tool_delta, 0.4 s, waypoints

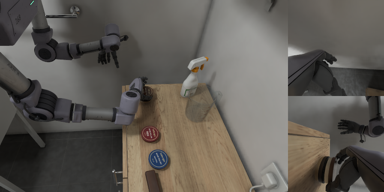R 35 661 650, 65 60 46, -50 -12 86, 70, tips 15 4 125, 25 91 125, 5 87 125, -14 85 122, -36 85 110. L -161 673 886, 15 96 -24, 63 -28 -72, 96, tips 15 12 123, 26 -105 124, 5 -106 125, -16 -106 122, -40 -102 103. Camera 712, 3 73 68, 100 -4 0

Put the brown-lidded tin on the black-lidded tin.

R504500503500500500502t500499500i500501500m500501500r500501500l500501500 L500500500
